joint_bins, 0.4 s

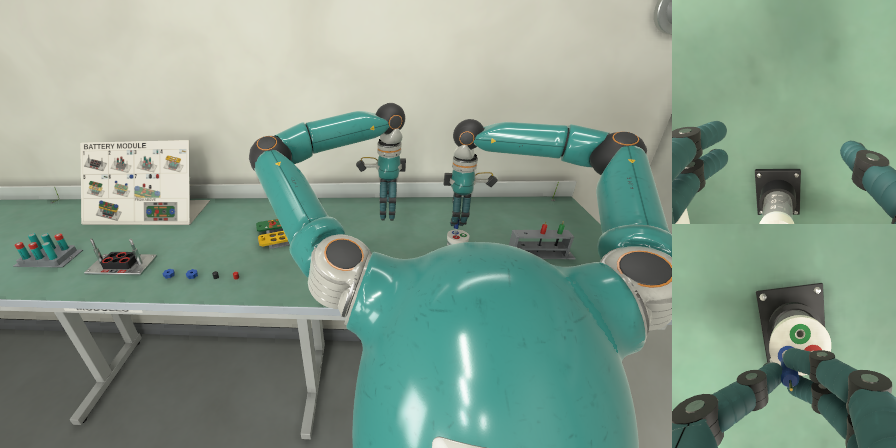R joints 130 48 -81 93 -70 90 74, 485 -29 131, -2 0 -100, -100 0 2, 0, tips 0 -9 145, 12 8 146, -12 9 146. L joints 130 70 -78 105 -67 96 66, 469 159 177, 0 0 -100, 100 1 0, 85, tips 0 52 146, 12 -50 146, -12 -50 146. Torso joints 390. Camera -411 143 645, 84 16 -51, 15 -99 -5

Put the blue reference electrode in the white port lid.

124 128 126 130 124 124 129 0 128 128 128 128 128 128 128 128 128 128 128 128 128 128 128 128 173 128 128 128 128 128 128 128 128 128 128
